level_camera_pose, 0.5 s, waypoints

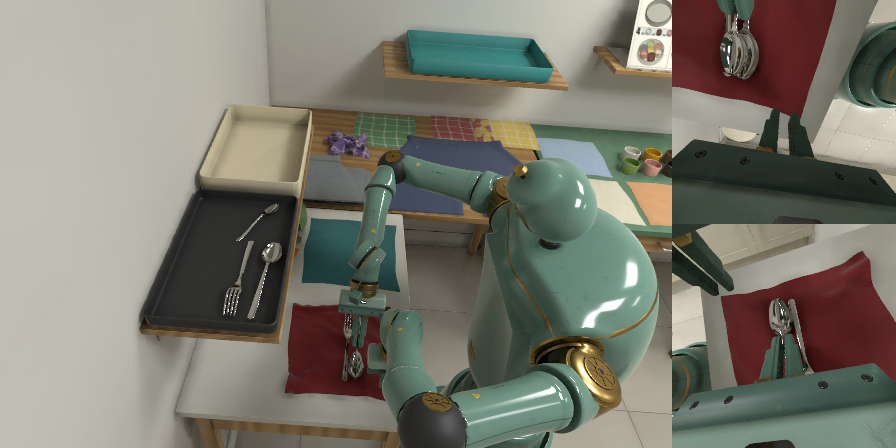R 106 978 639, -6 81 -58, -99 0 10, 5. L 170 968 526, 0 100 0, 100 0 -4, 14. Base. Camera 1028, 4 68 73, 100 -5 0
R526744410494581442401500510005 L542742382500600500600500496014 B500500500

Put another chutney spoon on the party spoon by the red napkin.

R527746410496581442400500507005
